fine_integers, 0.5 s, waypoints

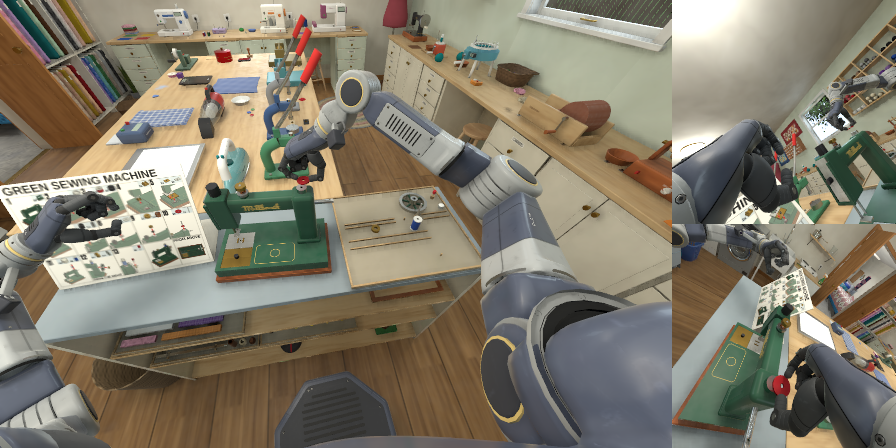R 560 -23 263, 2 3 -100, 31 95 4, 15, tips 17 26 107, 18 66 108, 7 44 63, -11 43 56, -22 41 51. L 515 364 272, 46 -79 -41, -23 34 -91, 12, tips 17 -28 106, 17 -66 108, 6 -43 74, -10 -40 66, -21 -39 59. Base. Head -11 50. Camera 110 -14 622, 63 -13 -77, -20 -98 0
56044,-2327,26306,4947,30840,510,1471,1688,2576,10674,1755,6648,10833,664,4446,6350,-1051,4297,5620,-2196,4147,5144,51510,36418,27230,-6631,23384,-15254,1181,1744,-2781,10606,1747,-6585,10784,636,-4339,7383,-978,-4038,6618,-2136,-3930,5922,0,0,0,-1998,8688

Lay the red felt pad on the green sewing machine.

55508,-1604,24964,4972,30874,562,2,1687,2861,10511,1844,6088,10575,662,4447,6385,-1025,4281,5628,-2155,4144,5195,51502,36410,27269,-6627,23382,-15243,1180,1704,-2767,10605,1748,-6577,10777,634,-4392,7312,-978,-4040,6630,-2120,-3926,5859,5,-1,-1,-1991,8687
